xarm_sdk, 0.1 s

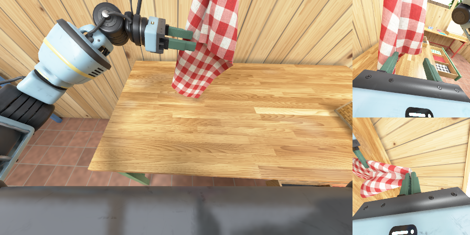R 599 -87 1327, 88 -1 -47, 46 -9 88, 3. L 582 -39 1099, 3 -99 -17, -100 -3 1, 66. Base. Head 0 55. Camera 203 0 1250, 57 0 -82, 0 -100 0
right.set_servo_cartesian([599.2, -86.8, 1326.9, 117.9, -4.1, 87.2])
right.set_gripper_position(26)
left.set_servo_cartesian([582.0, -38.6, 1098.8, 178.0, -80.3, -86.1])
left.set_gripper_position(508)
base.move(0.0, 0.0, 0.0)
head.move(0.1, 55.0)

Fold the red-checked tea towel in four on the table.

right.set_servo_cartesian([599.2, -86.6, 1327.2, 117.8, -4.1, 87.1])
right.set_gripper_position(3)
left.set_servo_cartesian([581.9, -38.6, 1098.9, 178.1, -80.3, -86.1])
base.move(-0.2, -0.2, 0.0)
